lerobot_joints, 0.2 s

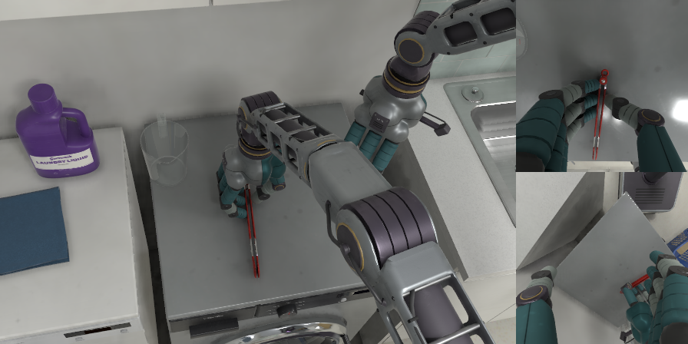R joints 14 20 -11 115 -23 39 -96, 541 -454 240, 0 0 -100, 0 100 0, 202, tips 0 -119 232, 37 116 235, 0 116 235, -37 116 235. L joints -36 89 -15 45 -1 57 80, 756 -298 30, 0 0 -100, -70 -71 0, 11, tips 0 19 231, 37 -17 234, 0 -21 234, -37 -25 233. Torso joints 228. Camera 447 317 1212, 24 -49 -84, -83 -55 9
{"right_j1.pos": 13.9, "right_j2.pos": 20.4, "right_j3.pos": -10.8, "right_j4.pos": 114.6, "right_j5.pos": -23.4, "right_j6.pos": 39.3, "right_j7.pos": -96.4, "right_grip.pos": 100, "right_thumb_x.pos": 0.0, "right_thumb_y.pos": -119.0, "right_thumb_z.pos": 232.1, "right_index_x.pos": 36.8, "right_index_y.pos": 116.3, "right_index_z.pos": 234.7, "right_middle_x.pos": 0.0, "right_middle_y.pos": 116.3, "right_middle_z.pos": 234.7, "right_ring_x.pos": -36.8, "right_ring_y.pos": 116.3, "right_ring_z.pos": 234.7, "left_j1.pos": -35.8, "left_j2.pos": 89.0, "left_j3.pos": -15.4, "left_j4.pos": 44.9, "left_j5.pos": -1.2, "left_j6.pos": 57.3, "left_j7.pos": 80.1, "left_grip.pos": 6, "left_thumb_x.pos": 0.0, "left_thumb_y.pos": 18.7, "left_thumb_z.pos": 230.7, "left_index_x.pos": 36.8, "left_index_y.pos": -17.1, "left_index_z.pos": 233.8, "left_middle_x.pos": 0.0, "left_middle_y.pos": -20.8, "left_middle_z.pos": 233.7, "left_ring_x.pos": -36.8, "left_ring_y.pos": -24.8, "left_ring_z.pos": 233.5, "t1.pos": 227.8}

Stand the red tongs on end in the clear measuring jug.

{"right_j1.pos": 13.9, "right_j2.pos": 20.4, "right_j3.pos": -10.8, "right_j4.pos": 114.6, "right_j5.pos": -23.4, "right_j6.pos": 39.3, "right_j7.pos": -96.4, "right_grip.pos": 100, "right_thumb_x.pos": 0.0, "right_thumb_y.pos": -119.0, "right_thumb_z.pos": 232.1, "right_index_x.pos": 36.8, "right_index_y.pos": 116.3, "right_index_z.pos": 234.7, "right_middle_x.pos": 0.0, "right_middle_y.pos": 116.3, "right_middle_z.pos": 234.7, "right_ring_x.pos": -36.8, "right_ring_y.pos": 116.3, "right_ring_z.pos": 234.7, "left_j1.pos": -35.8, "left_j2.pos": 88.8, "left_j3.pos": -15.4, "left_j4.pos": 45.2, "left_j5.pos": -1.2, "left_j6.pos": 57.4, "left_j7.pos": 80.1, "left_grip.pos": 0, "left_thumb_x.pos": 0.0, "left_thumb_y.pos": 6.1, "left_thumb_z.pos": 224.8, "left_index_x.pos": 36.9, "left_index_y.pos": -9.5, "left_index_z.pos": 230.8, "left_middle_x.pos": 0.0, "left_middle_y.pos": -13.1, "left_middle_z.pos": 230.7, "left_ring_x.pos": -36.9, "left_ring_y.pos": -19.2, "left_ring_z.pos": 231.5, "t1.pos": 227.7}
